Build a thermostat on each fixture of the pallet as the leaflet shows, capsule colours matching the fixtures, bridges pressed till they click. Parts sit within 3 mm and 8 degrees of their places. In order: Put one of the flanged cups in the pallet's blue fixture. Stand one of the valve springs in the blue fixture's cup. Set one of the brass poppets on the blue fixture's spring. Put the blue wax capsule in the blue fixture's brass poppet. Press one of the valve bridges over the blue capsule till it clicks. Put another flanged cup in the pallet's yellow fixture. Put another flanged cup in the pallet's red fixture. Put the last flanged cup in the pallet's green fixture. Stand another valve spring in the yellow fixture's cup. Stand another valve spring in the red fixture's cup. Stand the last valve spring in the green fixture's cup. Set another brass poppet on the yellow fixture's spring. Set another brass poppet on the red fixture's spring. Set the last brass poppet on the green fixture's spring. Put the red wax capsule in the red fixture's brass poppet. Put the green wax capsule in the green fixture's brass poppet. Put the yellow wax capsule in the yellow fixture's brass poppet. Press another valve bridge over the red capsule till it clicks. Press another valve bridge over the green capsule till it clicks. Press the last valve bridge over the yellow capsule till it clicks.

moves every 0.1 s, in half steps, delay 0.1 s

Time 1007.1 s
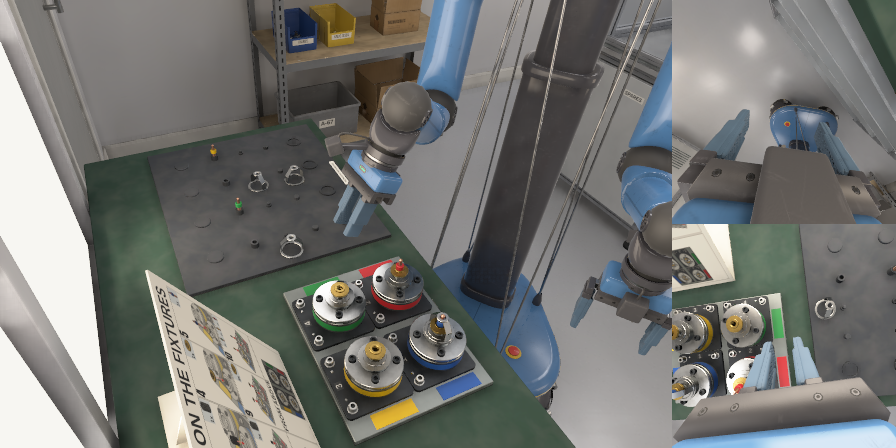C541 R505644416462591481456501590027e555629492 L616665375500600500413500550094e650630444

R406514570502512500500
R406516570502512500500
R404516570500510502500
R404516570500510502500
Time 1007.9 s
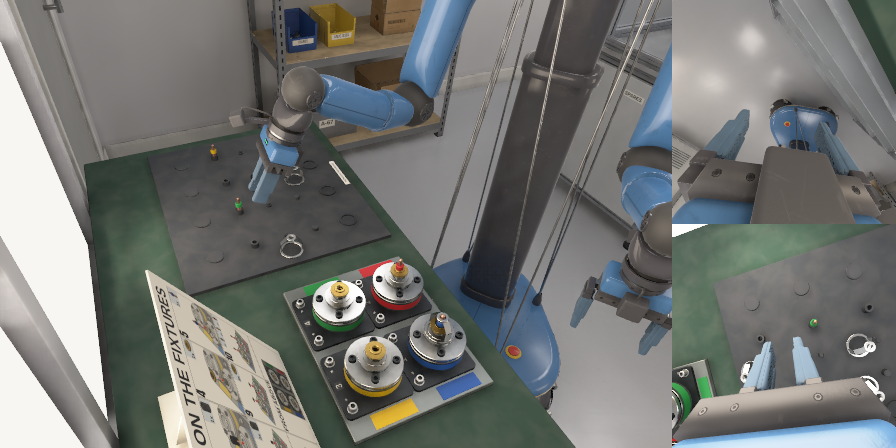C541 R463651447460591487470500596027e544628500 L616665375500600500413500550094e650630444

R451526537500506502500
R474522519
R491516507
R500510500
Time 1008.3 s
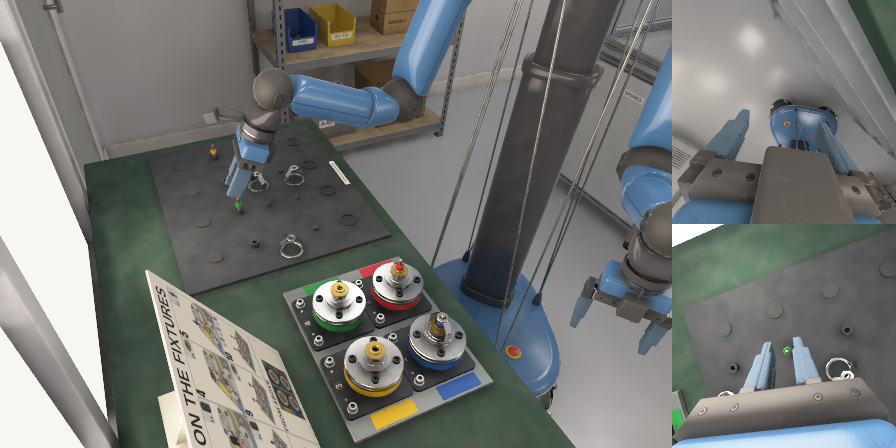C541 R451656456459591489475500597027e540628502 L616665375500600500413500550094e650630444

hold
hold
hold
hold
hold
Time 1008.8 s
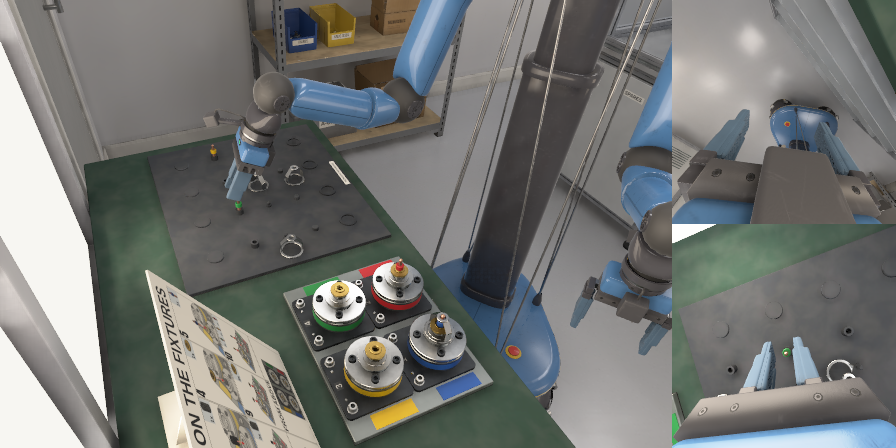C541 R451658456459591489475500597027e540628502 L616665375500600500413500550094e650630444

hold
R500506500
R498514502
R498522502
R500528500
R502526500
